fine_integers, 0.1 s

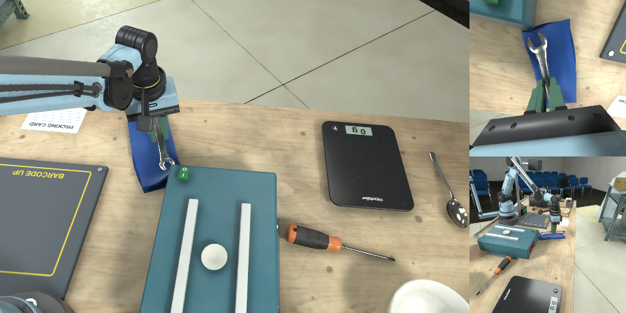R 370 190 956, 0 0 -100, -92 39 0, 13. Camera 199 -207 1481, 40 40 -83, 75 -66 5
37003,19033,95580,-17297,26221,-76,1267

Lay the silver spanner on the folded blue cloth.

36926,19094,95432,-17244,26305,-36,0
